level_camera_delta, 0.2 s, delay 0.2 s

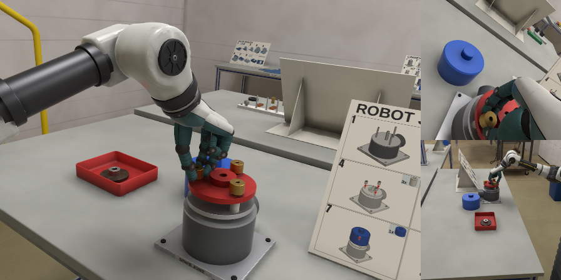R -6 239 521, 0 100 0, 68 0 73, 13, tips 9 33 123, 25 60 124, 8 62 124, -10 43 56, -22 42 51. Base. Camera 387, 3 33 94, 100 -8 0

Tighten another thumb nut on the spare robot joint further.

R501499499500502500487t516536482i497486494m497482491r500500500l501499501 B500500500
